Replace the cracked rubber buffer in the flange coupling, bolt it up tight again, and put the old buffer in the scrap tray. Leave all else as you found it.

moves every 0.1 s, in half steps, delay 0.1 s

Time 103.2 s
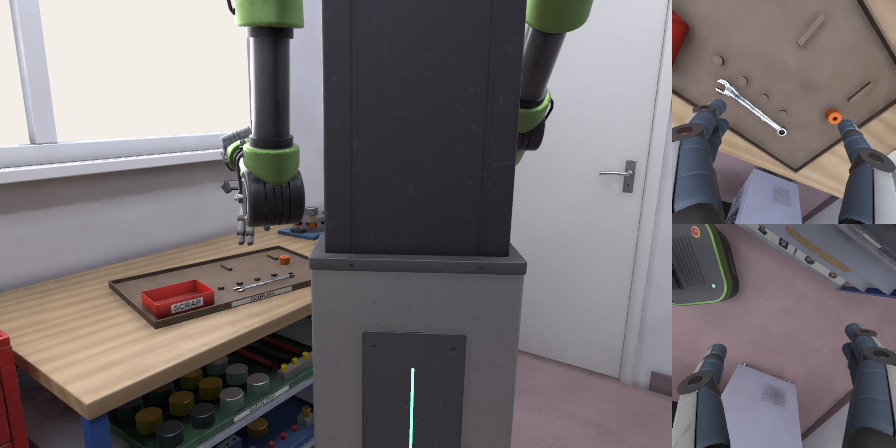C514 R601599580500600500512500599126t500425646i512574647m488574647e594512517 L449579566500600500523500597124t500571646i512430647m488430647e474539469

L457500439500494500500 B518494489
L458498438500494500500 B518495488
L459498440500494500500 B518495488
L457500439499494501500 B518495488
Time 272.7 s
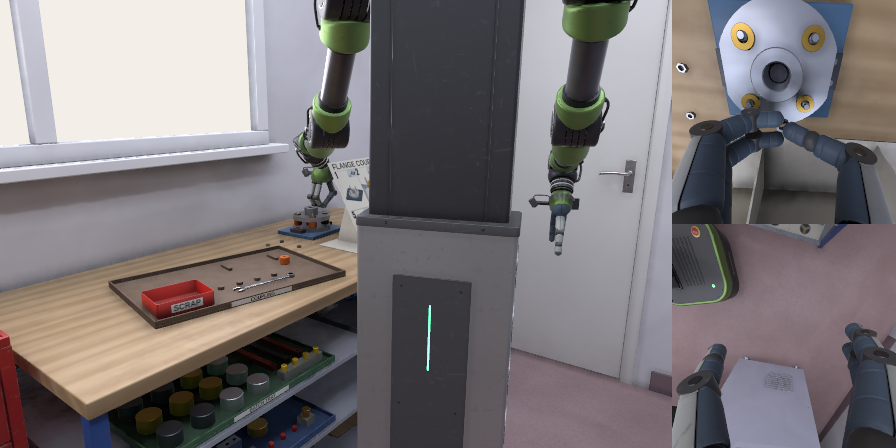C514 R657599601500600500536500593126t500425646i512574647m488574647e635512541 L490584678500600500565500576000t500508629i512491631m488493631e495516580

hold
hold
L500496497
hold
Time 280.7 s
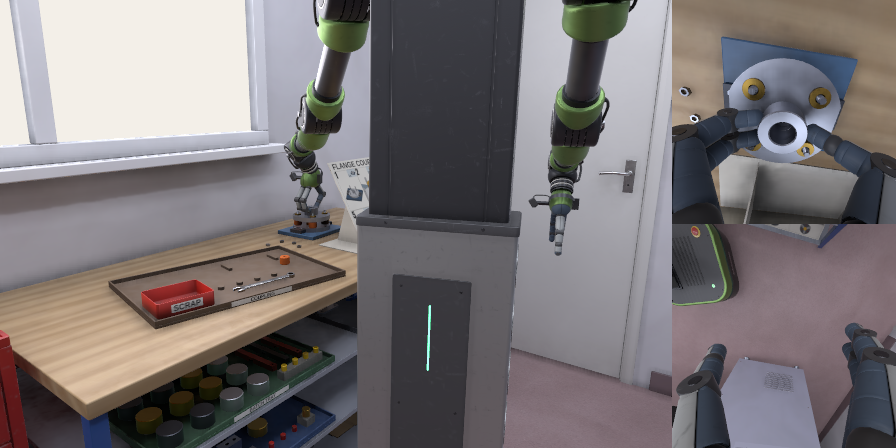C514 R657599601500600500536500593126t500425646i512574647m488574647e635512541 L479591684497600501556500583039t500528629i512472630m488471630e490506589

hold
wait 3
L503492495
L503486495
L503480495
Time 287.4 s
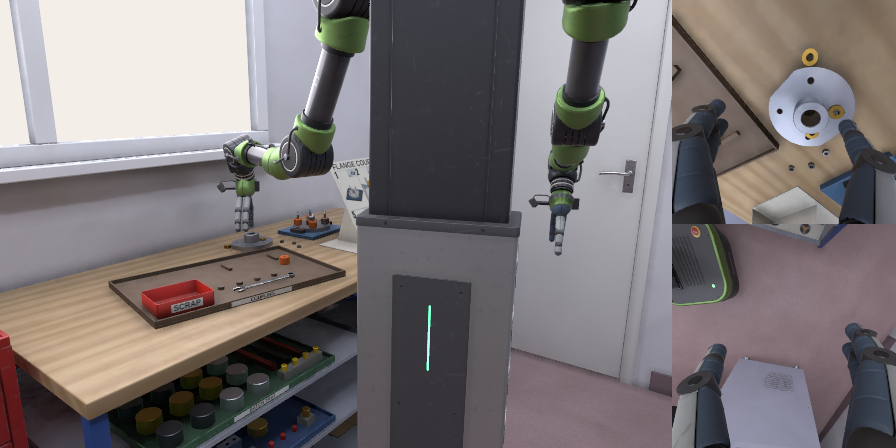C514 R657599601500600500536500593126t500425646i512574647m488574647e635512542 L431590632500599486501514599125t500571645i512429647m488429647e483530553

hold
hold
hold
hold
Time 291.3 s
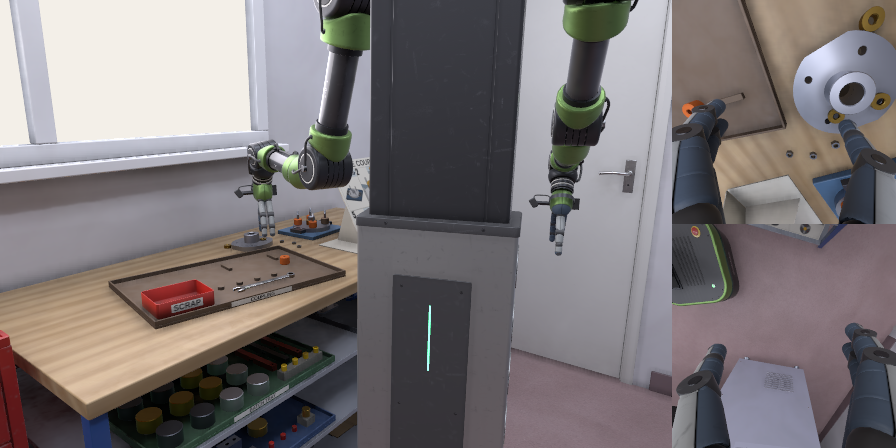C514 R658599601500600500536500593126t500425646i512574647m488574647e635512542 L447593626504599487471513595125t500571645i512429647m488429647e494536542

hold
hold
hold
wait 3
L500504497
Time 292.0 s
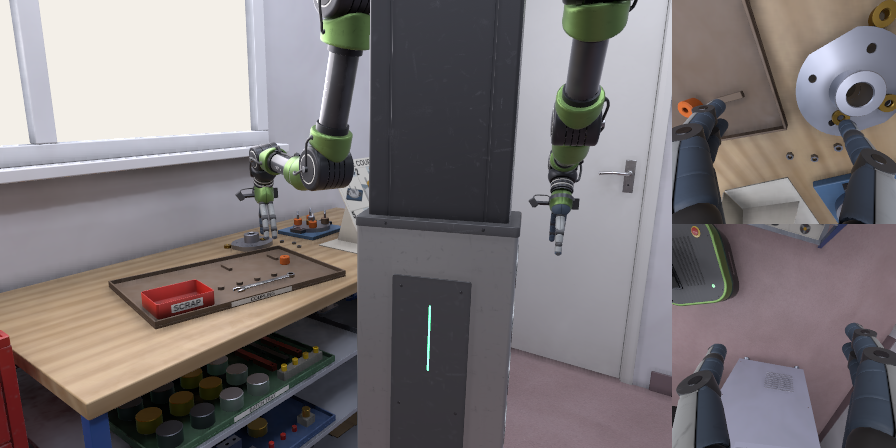C514 R657599601500600500536500593126t500425646i512574647m488574647e635512542 L447594626504599487471514595125t500571645i512429647m488429647e494536542

L500510497
L500516497
L502518497
L502514497
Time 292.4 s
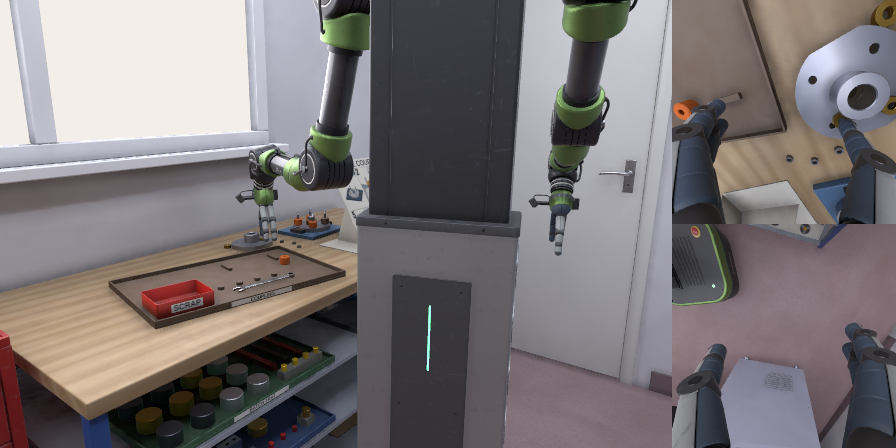C514 R657599601500600500536500593126t500425646i512574647m488574647e635512542 L447597626504599487471514595125t500571645i512429647m488429647e494536542

L505508496
L508502496
L512500494
L515500493
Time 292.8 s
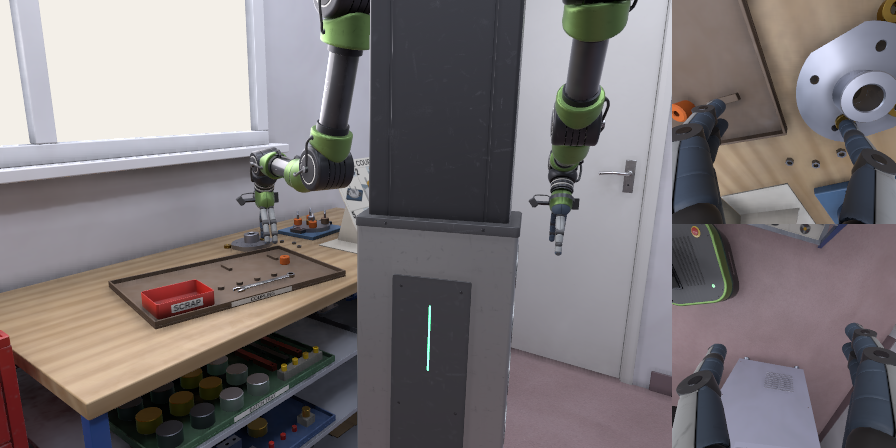C514 R657599601500600500536500593126t500425646i512574647m488574647e635512542 L448598625504599487471513595126t500572645i512429647m488429647e495536541

L515500493t500500501
L513500495
L512500494t500499501
hold
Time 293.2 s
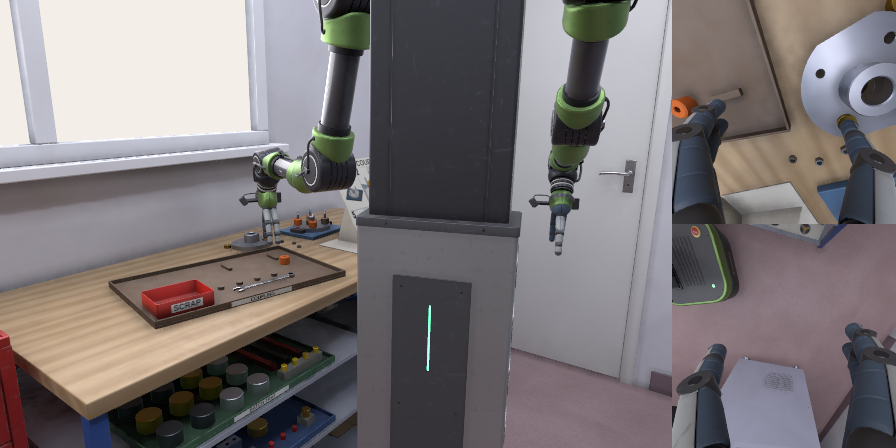C514 R657599601500600500536500593126t500425646i512574647m488574647e635512542 L450598625504599488471513595126t500574645i512429647m488429647e496536540

hold
Lt500497501
hold
Lt500497501
Lt500497501
hold
L502500497t500497501
Lt500497501
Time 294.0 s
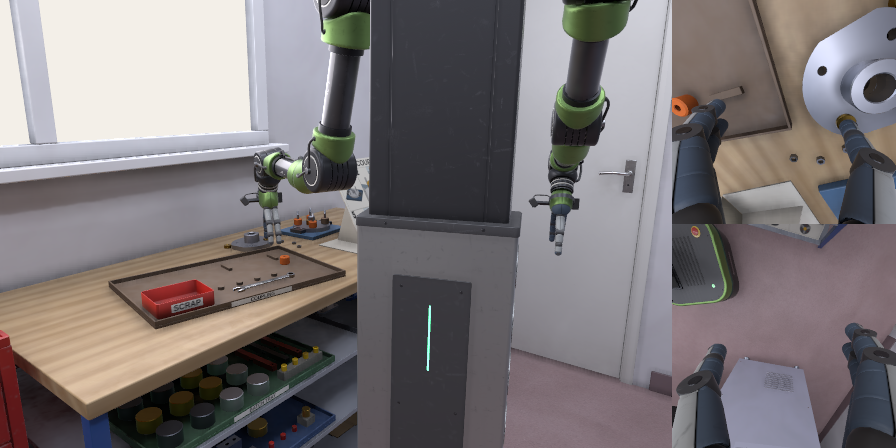C514 R657599601500600500536500593126t500425646i512574647m488574647e635512542 L450597625504599488471513595126t500572646i512429647m488429647e496536540

hold
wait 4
L502500494
hold
L502496494
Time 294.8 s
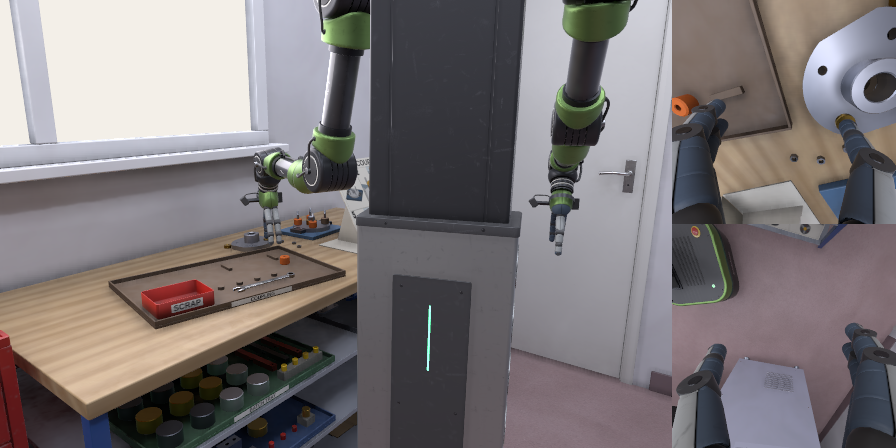C514 R657599601500600500536500593126t500425646i512574647m488574647e635512542 L450597625504599488471513595126t500572646i512429647m488429647e496536539

L502482497t500497500
L501468498
L501456498t500500499
L501456498t500502500
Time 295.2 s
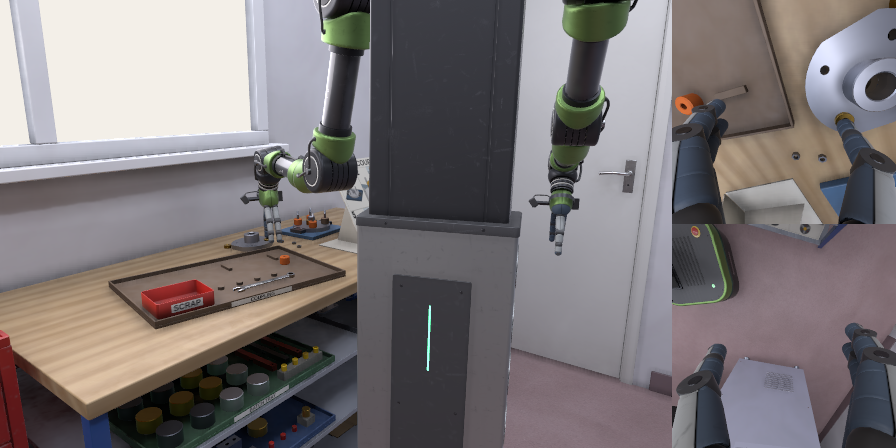C514 R657599601500600500536500593126t500425646i512574647m488574647e635512542 L451595624504599487471514595123t500569646i512429647m488429647e496536539

L501468498t500503500
hold
hold
hold
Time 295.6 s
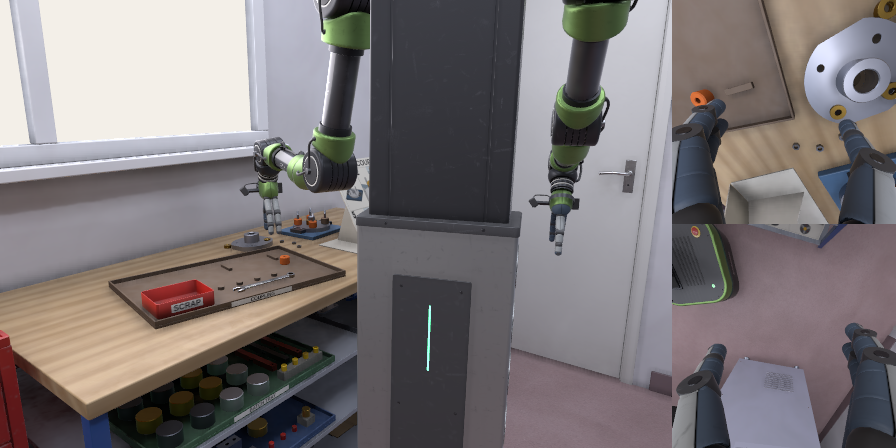C514 R657599601500600500536500593126t500425646i512574647m488574647e635512542 L451590624504599487471514595126t500572646i512429647m488429647e496536540

hold
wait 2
L501510496
L500522497
L500536497
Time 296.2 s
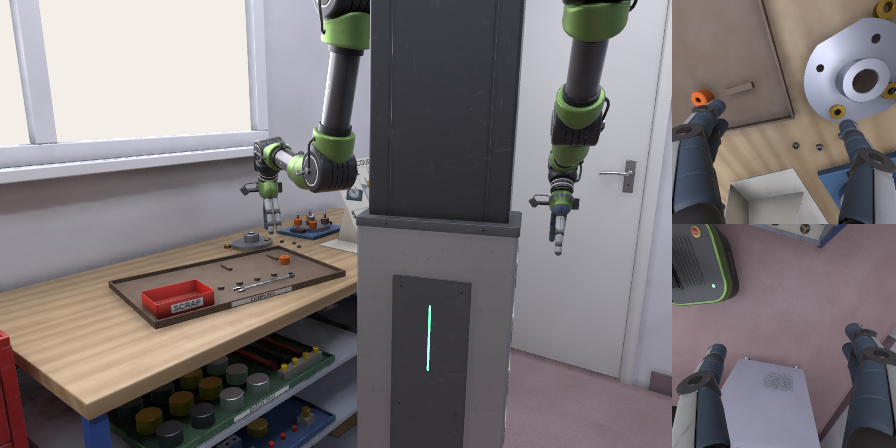C514 R657599601500600500536500593126t500425646i512574647m488574647e635512542 L451591624504599487471514595126t500572646i512429647m488429647e496536539

L500538497
L501532498
L501520498
L500510500
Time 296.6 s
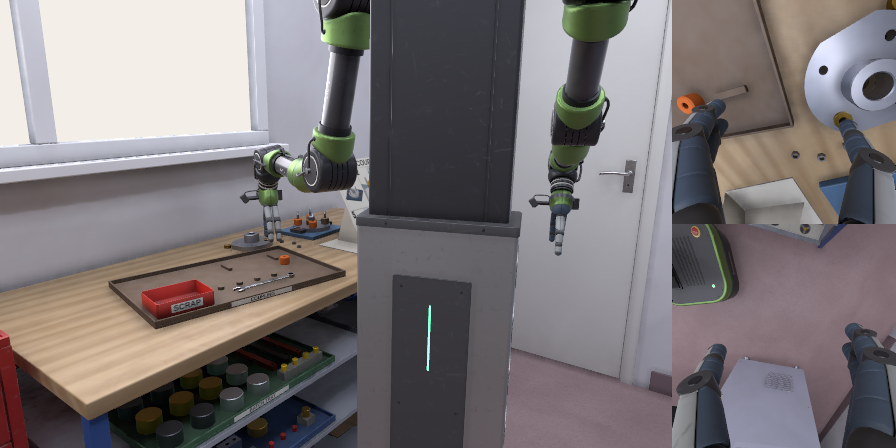C514 R657599601500600500536500593126t500425646i512574647m488574647e635512542 L451597624504599487471514595126t500572646i512429647m488429647e496536540

L499502502
L500500500
L500496500
L501482498t500499500
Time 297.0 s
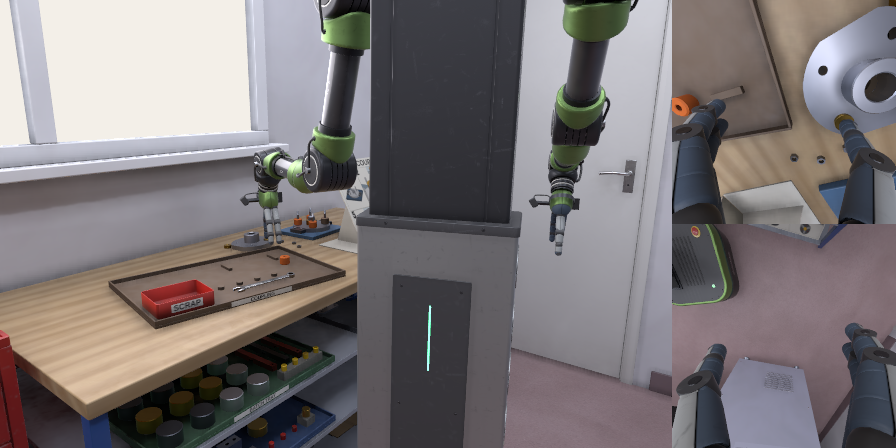C514 R657599601500600500536500593126t500425646i512574647m488574647e635512542 L450597625504599487471513595126t500572646i512429647m488429647e496536540

L501466498
L500456497
L501456496
L501470496t500501500
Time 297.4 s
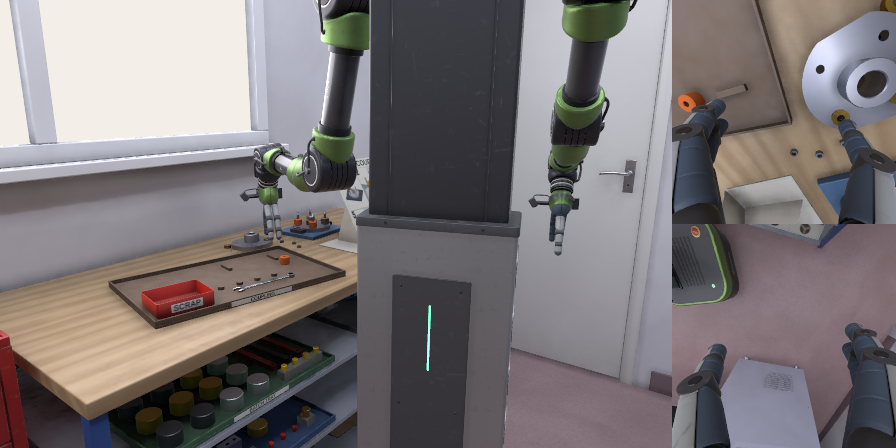C514 R657599601500600500536500593126t500425646i512574647m488574647e635512542 L450593625504599487471513595125t500571646i512429647m488429647e496536540

L501482498
L501494498
hold
hold
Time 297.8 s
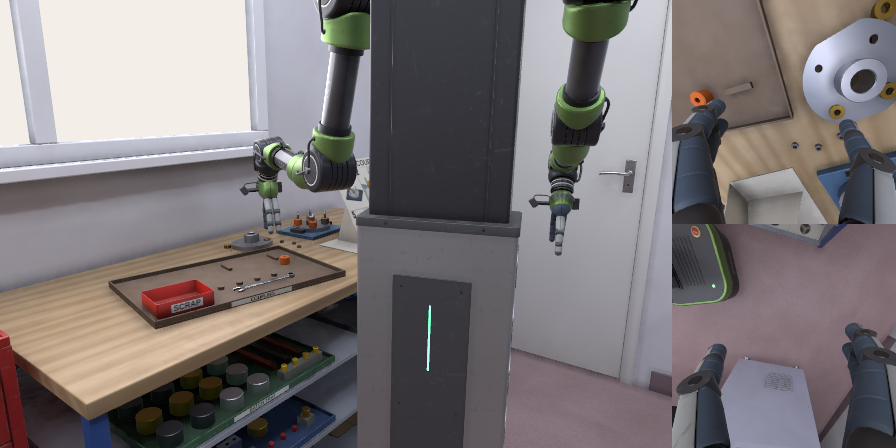C514 R657599601500600500536500593126t500425646i512574647m488574647e635512542 L450590625504599487471514595126t500572646i512429647m488429647e496536540

hold
hold
hold
Lt500501500i500499500m500499500
Lt500502500i500498500m500498500
Lt500502500i500497500m500497500
Lt500502500
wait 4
L501488498t500491500i500509500m500509500
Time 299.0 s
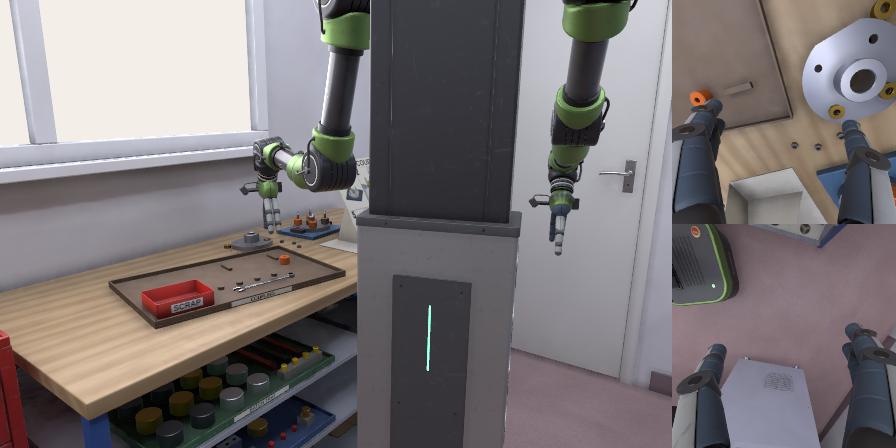C514 R657599601500600500536500593126t500425646i512574647m488574647e635512542 L450590625504599487471514595126t500575646i512426647m488426647e496536540

L503476502t500488500i500512500m500512500
L513464516502504501500t500489499i500511499m500510499
L524460536504510501500t500490499i500510499m500510499
L541466560507518500500t500489500i500511500m500511500
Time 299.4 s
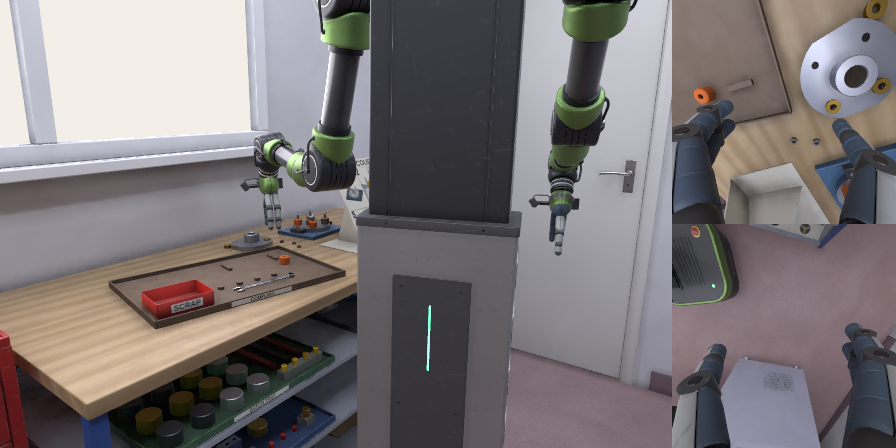C514 R657599601500600500536500593126t500425646i512574647m488574647e635512542 L453584629503599488474512596101t500560645i512442646m488441647e496536542

L553472581510522500500t500488500i500512500m500512500
L566480595509526501500t500487500i500512500m500512500
L570482602509526501500t500488500i500512500m500511500
L573484605509528501500t500488500i500512500m500512500
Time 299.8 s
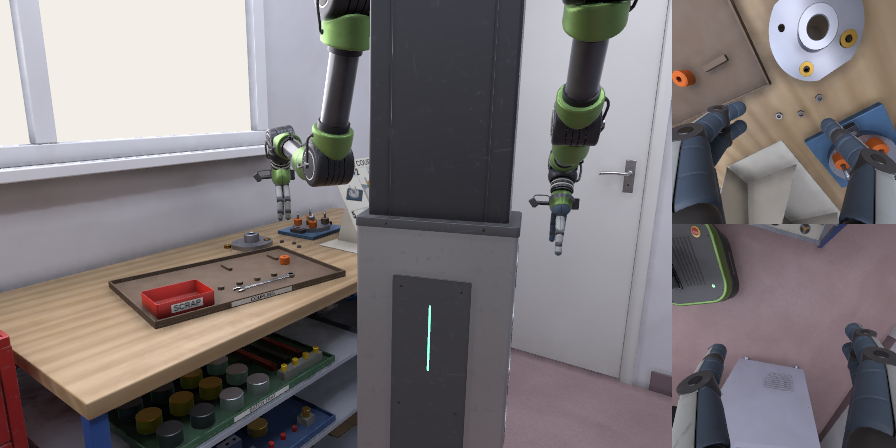C514 R657599601500600500536500593126t500425646i512574647m488574647e635512542 L462582643501600492486508599075t500547645i512454647m488454647e496533550

L573484605509528501500t500488500i500512500m500512500
L574488603507528500500t500488500i500512500m500512500
L574490603507526500500t500497500i500502500m500502500
L574492603508526499500t500487497i500510498m500510498
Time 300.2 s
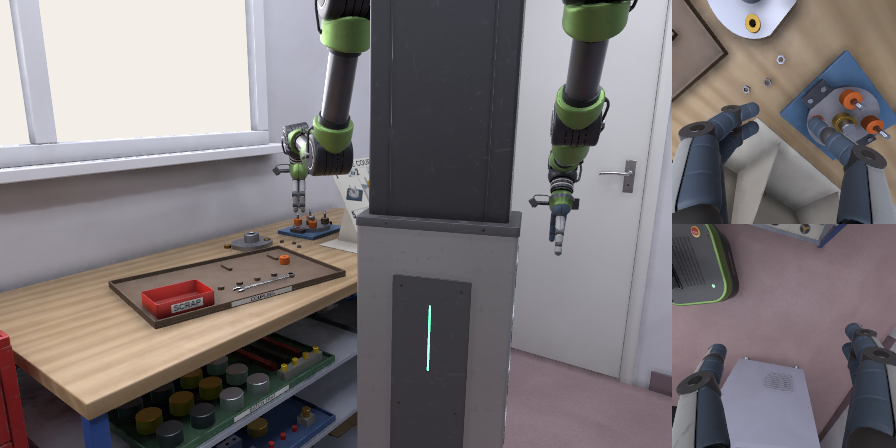C514 R657599601500600500536500593126t500425646i512574647m488574647e635512541 L474580661500600495503505600050t500534646i512467647m488466647e496528562

L573494602508526499500t500498500i500501500m500502500
L569498600507526500500t500488497i500510498m500510498
L565498592506526499500t500502501i500501501m500501501
L553500574504520501500t500493499i500506499m500506499
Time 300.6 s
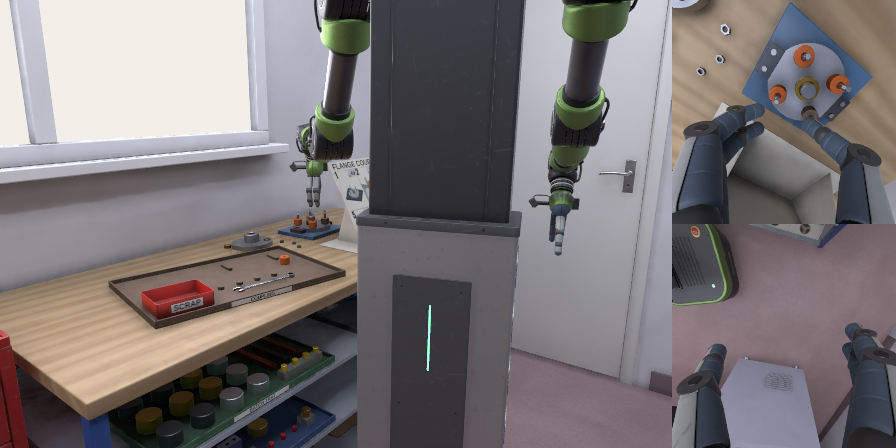C514 R657599601500600500536500593126t500425646i512574647m488574647e635512541 L486580679500600499518501598035t500526644i512473645m488473646e498519576

L538498551503514500500t500505502i500498501m500498501
L521498527503508500500
Lt500505501
L503496500
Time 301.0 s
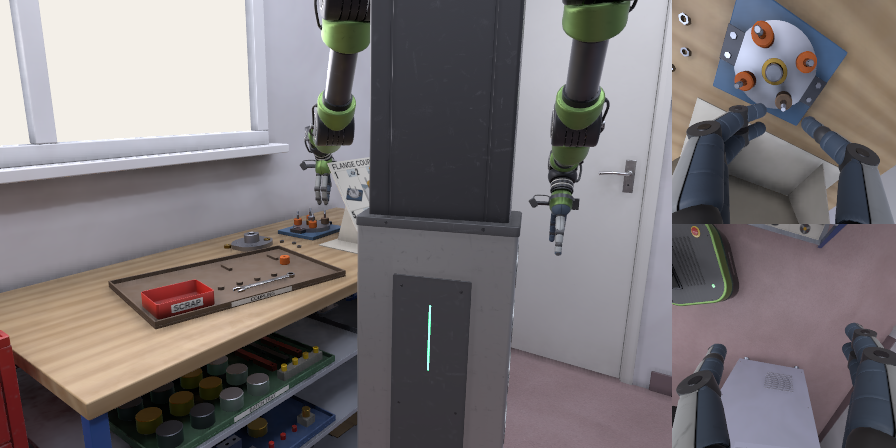C514 R657599601500600500536500593126t500425646i512574647m488574647e635512541 L491580686500600500524500597041t500530645i512472646m488472646e499513583

hold
hold
hold
hold
L501508496
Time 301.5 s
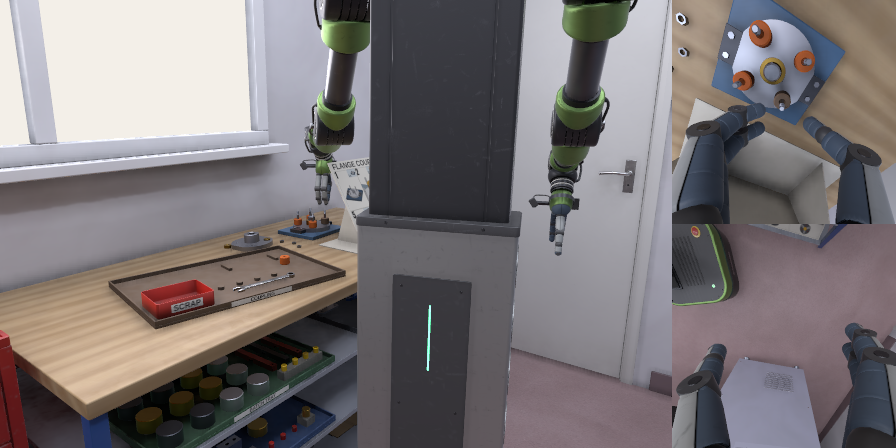C514 R657599601500600500536500593126t500425646i512574647m488574647e635512541 L491580686500600500525500597042t500530645i512472646m488471647e499513583

L501520496
L499540494
L499552494
L499562494
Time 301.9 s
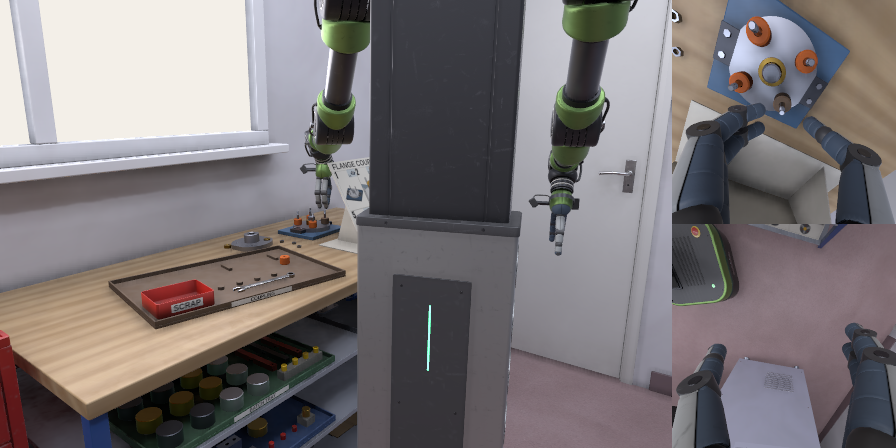C514 R657599601500600500536500593126t500425646i512574647m488574647e635512541 L491586686500600500525500597042t500530645i512472646m488471647e498513584

L500560497
L501548498
L502534497
hold
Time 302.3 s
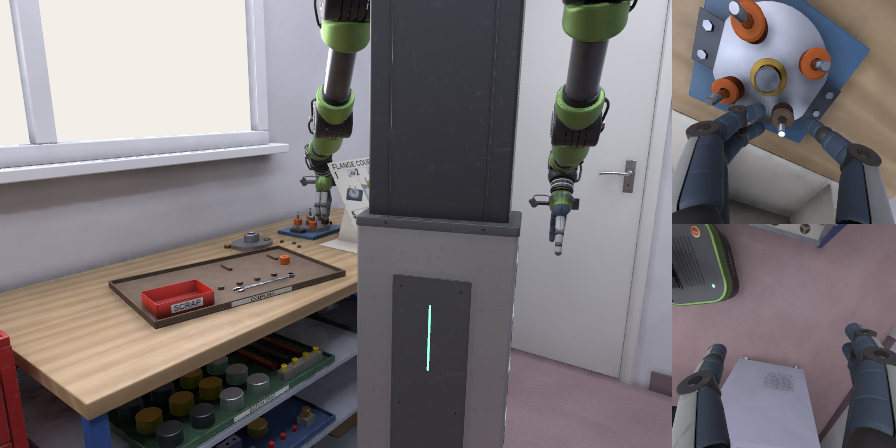C514 R657599601500600500536500593126t500425646i512574647m488574647e635512541 L491596686500600500524500597042t500530645i512472646m488471647e498508588

L502504494
hold
Lt500496500i500504500m500504500
L501496496t500495500i500505500m500505500
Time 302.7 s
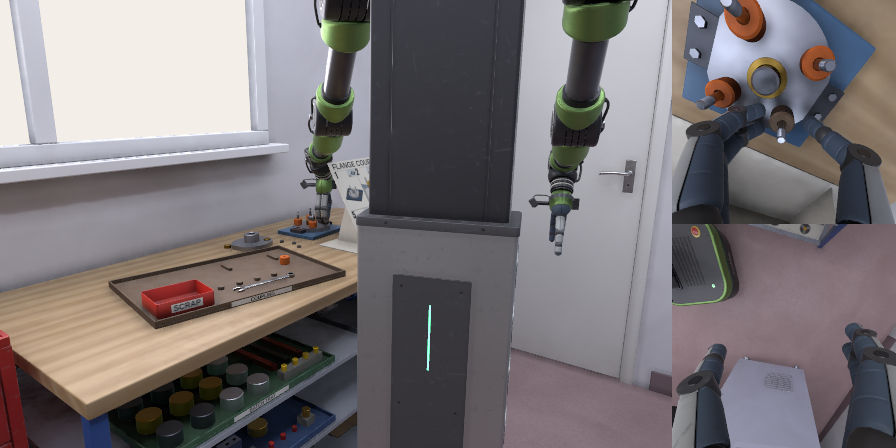C514 R657599601500600500536500593126t500425646i512574647m488574647e635512541 L491596686500600500524500597038t500528645i512473646m488473647e498508589

Lt500495500m500505500
Lt500495500i500505500m500505500
Lt500495500i500504500m500505500
Lt500495500i500504500m500505500
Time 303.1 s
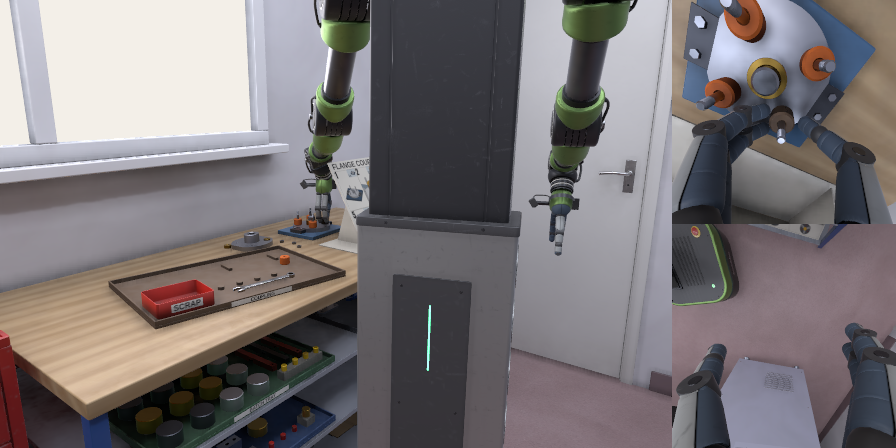C514 R657599601500600500536500593126t500425646i512574647m488574647e635512541 L491596686500600500524500597028t500523645i512478646m488478647e498508589

Lt500495500i500505500m500505500
Lt500495500m500505500
Lt500498500i500505500m500501500
Lt500497499i500502499m500502499
Lt500493497i500504498m500505498
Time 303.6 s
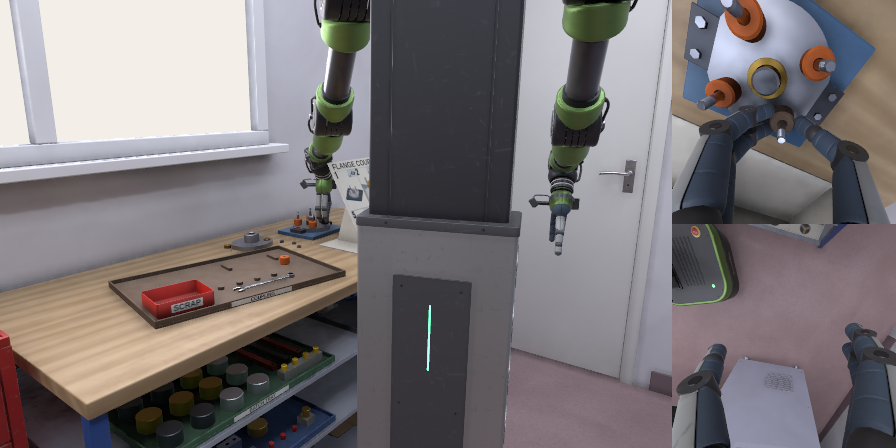C514 R657599601500600500536500593126t500425646i512574647m488574647e635512541 L491596686500600500524500597021t500519646i512482647m488481647e498508589

Lt500489496i500507497m500509497
hold
Li500508497m500509497
hold
